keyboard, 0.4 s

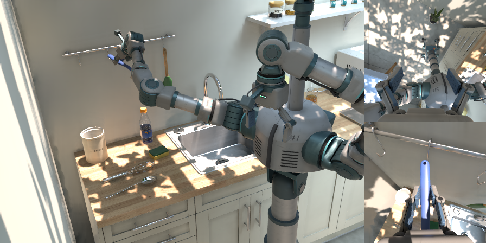R -353 592 1772, -51 62 60, 73 -5 68, 24. L 183 479 806, 0 100 0, -69 0 72, 96. Base. Camera 1120, -3 47 88, 100 6 0

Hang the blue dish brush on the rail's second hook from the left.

R> a2 f17 w1 i5 e1 j2 x23
